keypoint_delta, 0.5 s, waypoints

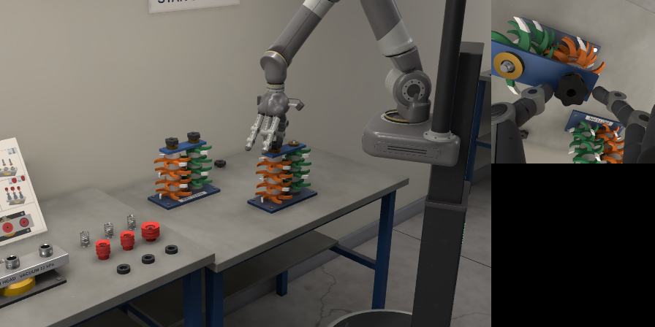R 101 675 2008, 0 100 0, -51 0 -86, 55, tips 0 -40 176, 30 122 160, 0 38 178, -30 123 159. Base. Camera 903, 0 35 94, 100 -1 0

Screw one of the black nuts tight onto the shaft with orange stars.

R501500500453499498547500503t500507500i500503497m500494500r500502498 B500500500
